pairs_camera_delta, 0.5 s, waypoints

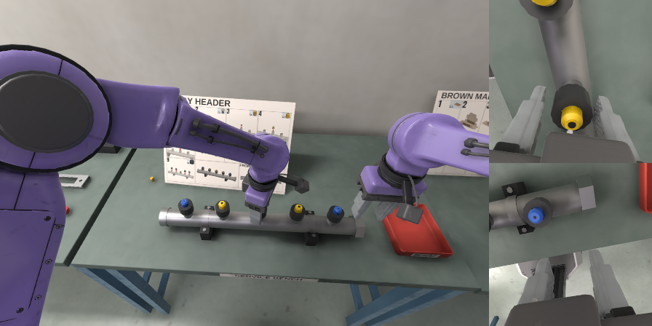R 274 108 493, 0 69 72, 100 6 -5, 40. L 41 126 595, 0 69 72, 40 -66 63, 52. Base. Head 5 46. Camera 622, 0 -69 -72

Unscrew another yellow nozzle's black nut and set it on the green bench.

R: position x=+0 y=+0 z=+0 | L: position x=+0 y=-1 z=+0 rotation rx=+0.0 ry=+49.0 rz=+50.9 | base forward=+0 left=+0 turn_left=+0.0
